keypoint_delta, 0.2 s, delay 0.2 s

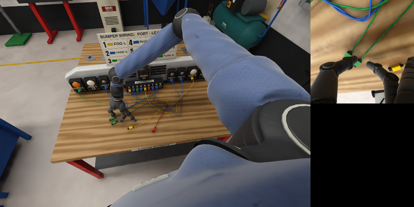R -271 855 518, -16 97 -19, 95 10 -31, 75, tips 0 -24 177, 15 125 156, -15 23 178. Base. Head -30 53. Camera 1751, 0 80 60, 100 0 0

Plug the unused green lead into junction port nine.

R491514491495500501504501500t500500500i500503497m500500501 B500500500
